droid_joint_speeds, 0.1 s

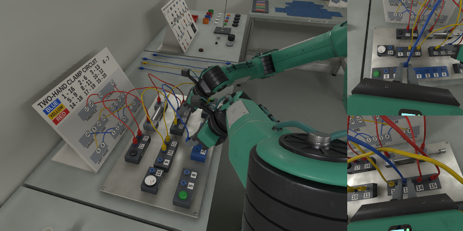R joints 48 24 -60 103 22 -87 59, 654 -79 88, 59 1 -81, 2 -100 0, 12. L joints 108 40 -125 127 46 -59 93, 558 143 163, 58 -11 -81, -20 -98 0, 12. Torso joints 655. Base. Camera 458 628 684, 23 -73 -65, -95 -30 -1

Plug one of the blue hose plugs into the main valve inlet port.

[-0.03, 0.00, -0.01, -0.02, -0.02, 0.04, 0.00, 1.00, 0.00, 0.00, 0.00, 0.00, 0.00, 0.00, 0.00, 1.00, 0.000, 0.000, 0.000, 0.00]
